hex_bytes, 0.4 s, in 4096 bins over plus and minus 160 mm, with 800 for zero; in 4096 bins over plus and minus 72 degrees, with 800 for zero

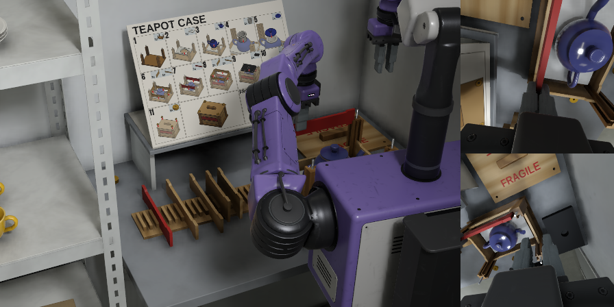R 390 832 1696, 0 100 0, 98 0 20, 18. L 180 961 1628, 1 100 1, 41 1 -91, 6. Base. Camera 1133, 0 54 84, 100 -1 0

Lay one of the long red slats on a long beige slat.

800800800800800800CEF7F78048AC800800800FEF800800800
